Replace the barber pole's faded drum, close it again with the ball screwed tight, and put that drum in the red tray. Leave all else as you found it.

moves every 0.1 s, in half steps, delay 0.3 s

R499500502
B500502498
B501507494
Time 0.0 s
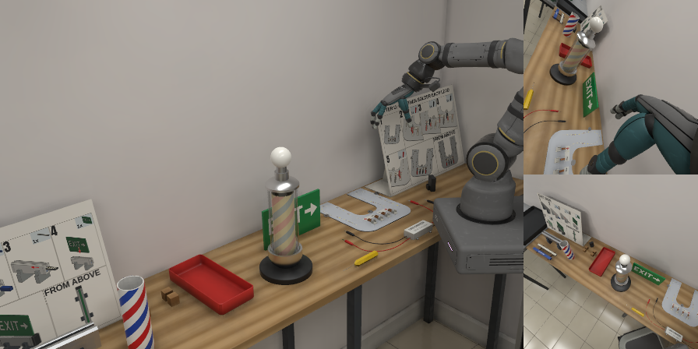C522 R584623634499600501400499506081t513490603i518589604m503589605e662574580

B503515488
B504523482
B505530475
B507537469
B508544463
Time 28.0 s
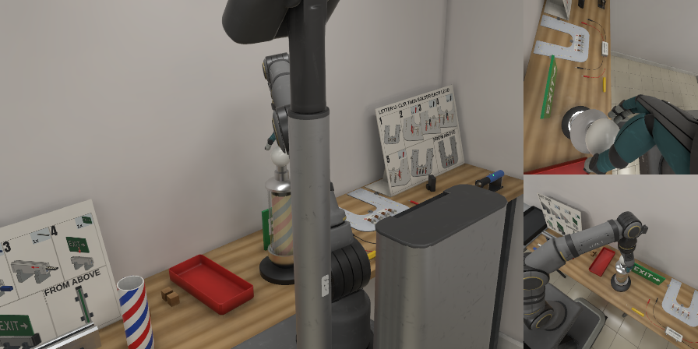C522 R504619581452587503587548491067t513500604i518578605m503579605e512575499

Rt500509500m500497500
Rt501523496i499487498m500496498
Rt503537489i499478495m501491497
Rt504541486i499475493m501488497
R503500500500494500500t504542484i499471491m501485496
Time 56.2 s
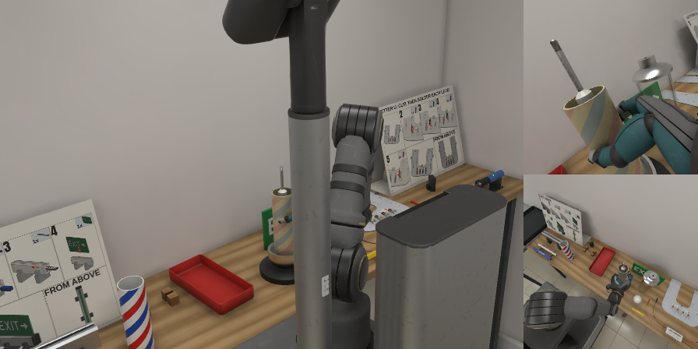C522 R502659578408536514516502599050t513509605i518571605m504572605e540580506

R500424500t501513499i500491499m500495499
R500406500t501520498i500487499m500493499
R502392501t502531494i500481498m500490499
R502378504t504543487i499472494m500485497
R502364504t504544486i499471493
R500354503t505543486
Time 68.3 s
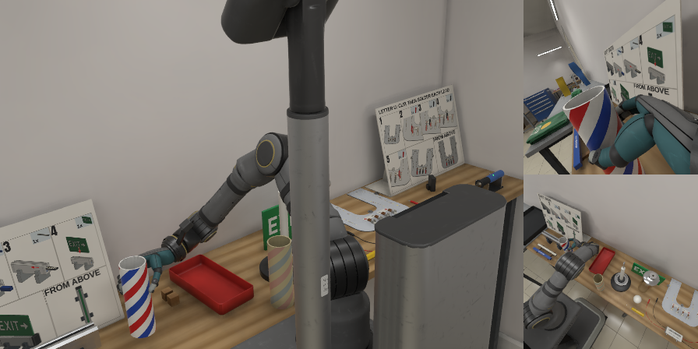C522 R425661507488536407401502514052t512509605i518572605m504573605e504598521

R584402590499544502500t504542486i500473495m501482497
R584402586497544500500t503538488i500476496m501484497
R587402585498544499500t502531492i500481498m500486498
R588404588500548500500t501524496i500486499m500489499
R588402588500550500500t501518497i500490499m500491499
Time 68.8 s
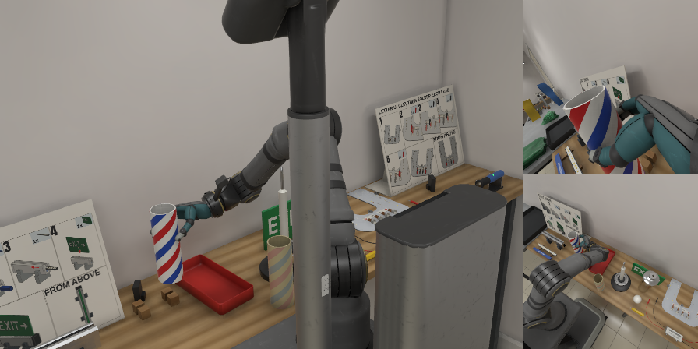C522 R440640526458536417411501545050t513510605i517572605m504573605e520581510

R588400583499552502500t501514498i500493500m500492499
R589400579499554502500t501513499i500494500m500493499
R589400575499556502500t501519498i500490500m500491499
R595406574500558500500t502530494i499482498m500487498
R604412575500558500500t504543486i499473495m500483496
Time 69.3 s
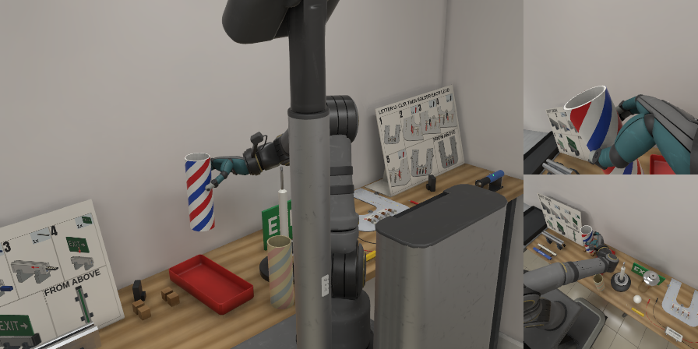C522 R456620544433536435431502572052t512508604i518572605m504573605e526571492

R613424576500560500500t504545484i499472494m500482496
R619434573500562500500i500472494
R621448567500564500500t504543485
R622458563500564500500t503538488i500477496m501484497
R604480553500556500500t502531492i500482498m501487498
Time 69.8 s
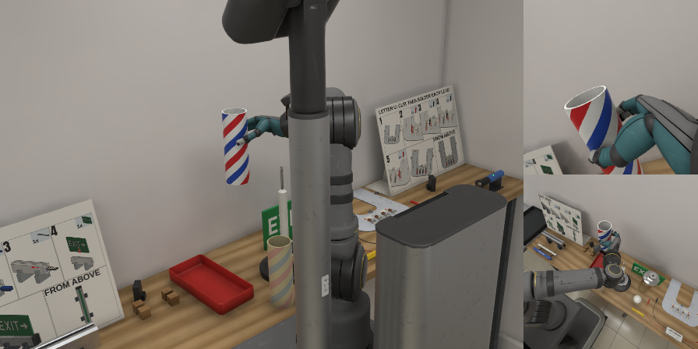C522 R480599564410536474473502596050t512509605i517572605m503572605e526568478

R576508538500540500500t502523496i500487499m501490499
R541522521500522500500t501517498i500491500m500492499
R516520511t501513498i499494500m500493499
R504508505t501512499i499495500m500494499
Rt501518498i500490500m500492499
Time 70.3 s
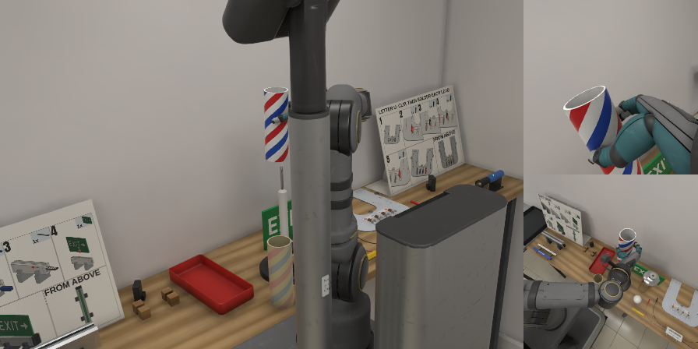C522 R502593578407536512513502599051t513509605i518572605m504573605e525567472

Rt502530494i500482498m500488498
Rt504543486i500473495m500483497
Rt504545484i499472494m501482496
Ri499472494
R497500500t504543485
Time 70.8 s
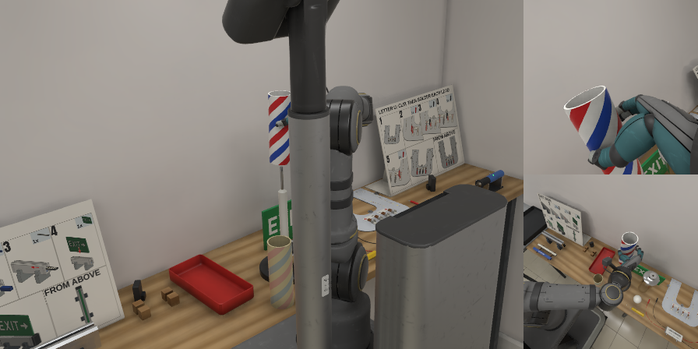C522 R503595578408536514515502599051t513509604i517572606m503573605e525567473

Rt503538488i500476496m500484497
Rt502532492i500481498m500487498
R499500502t501524496i500487499m500490499
Rt501518498i500491500m501492499
Rt500514498i500493500m501493499
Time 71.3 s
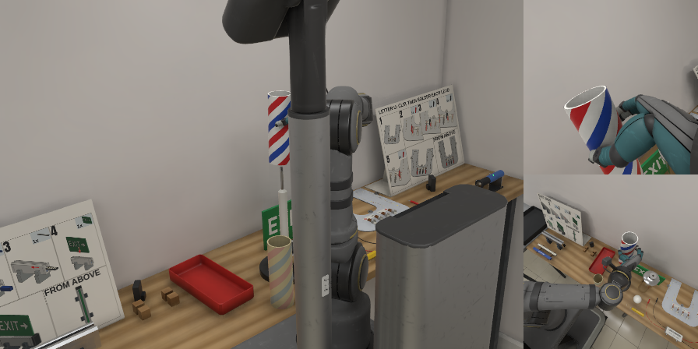C522 R503595578408536514515502599050t513509605i517572605m503573605e525567472

R499504502t500513499i500494500
R497526500501502498500t501520497i500489499m500491499
R496552499502502494500t502532492i500480497m500487497
R496578499502500494500t504545484i500472494m500482496
R497592500502500494500
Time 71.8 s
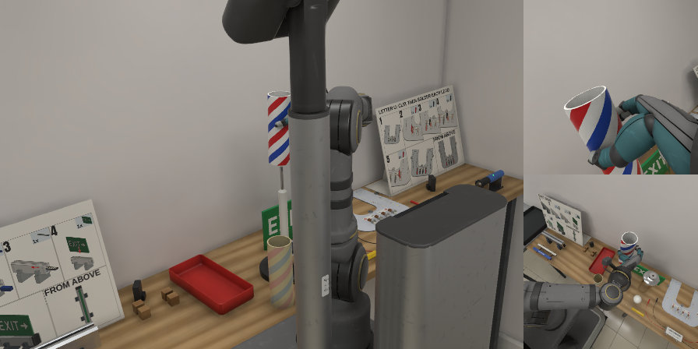C522 R503595578408536514515502599052t512508605i517572606m504573606e525567472

R499608502
R499622502t504541487i499475496m501483497
R499632504t503535490i499480497m501486497
R499636504t502527494i499485498m500489498
R500634503t502519497i500490500m500491499
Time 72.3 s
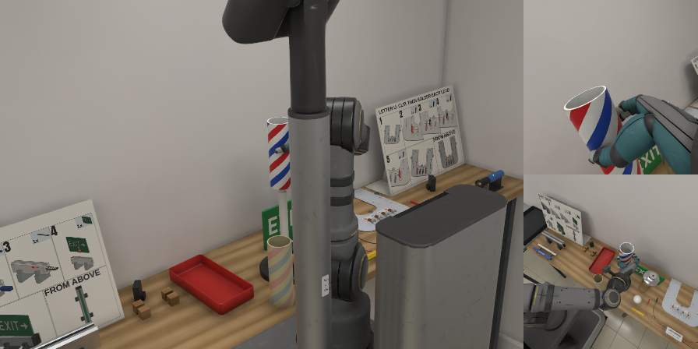C522 R502614578409539515516500599050t512509605i518571605m503572605e527568476

R499630502t501515498i500493500m500493499e539534583
R498616499t501512499i500495500m500494499
R500596497t501515498i500492499m500493499
R500558497t502524496i500486499m500490499
R500528497t503537490i499477497m501485497
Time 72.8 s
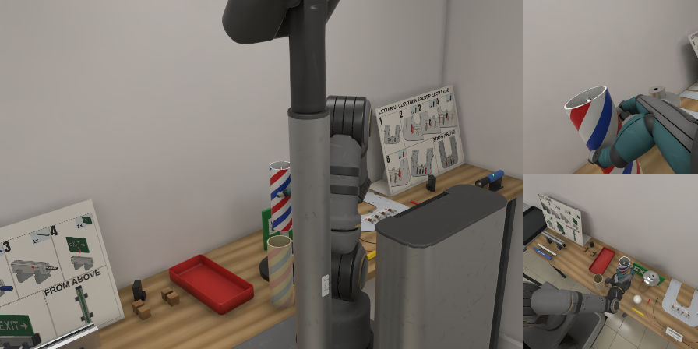C522 R502644579409539515516500599052t513508604i518572606m503573605e533572493

R500506500t504544485i499472495m501482496
Rt504545484
Rt504543485
Rt503538488i500477496m500484497
R502508501498500499500t502532492i500481498m500487498
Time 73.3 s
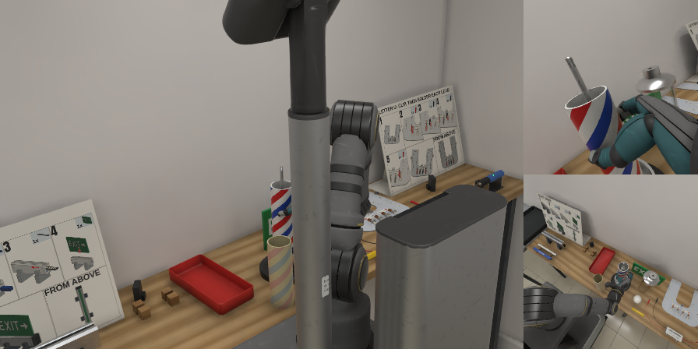C522 R502654578409539515516500599050t513509604i517571605m504572605e538577502

R502518501t502525495i500486499m500489498
R502528501t501519497i500490500m501491499
R500528500498500499500t501516498i500492500m501493499
R500520500t500514498
Rt501520497i500488499m500491499
Rt502531494i500481498m500487498
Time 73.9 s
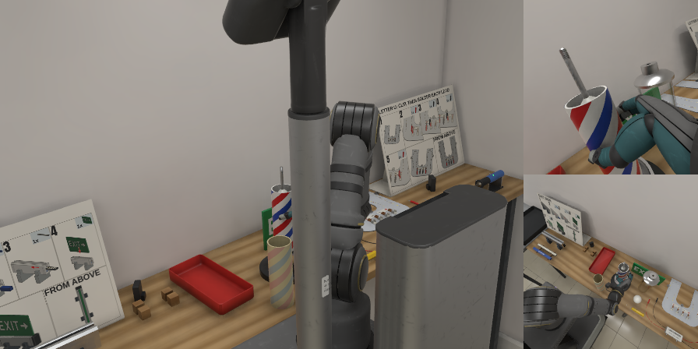C522 R502657578409539515516501599051t513509604i517572606m503573605e538578503

Rt504543486i499473495m500482496
Rt504544485i499472494
Rt502534491i499479497m500486497
R500500500t500512499i500493500m500495500
R501500498t500499500i501501500m500501500
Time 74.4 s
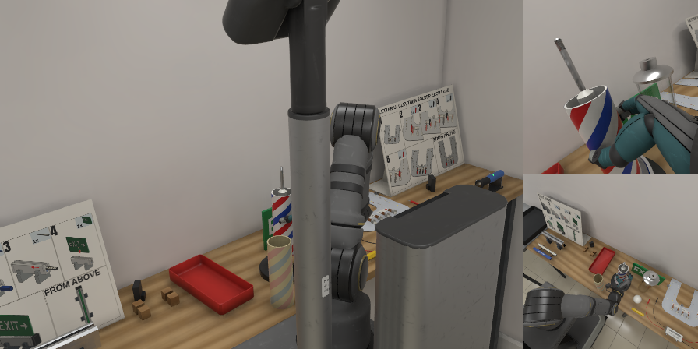C522 R502659578409540514516501599051t513509604i518572606m504573605e539579505

Rt500499500i501502500m500502500
Rt500498500i500502500m500502500
Rt500498500i500502500m500502500
Rt500494500i500505500m500505500
Rt500489500i500510500m500510500
Rt500491500i500508500m500507500
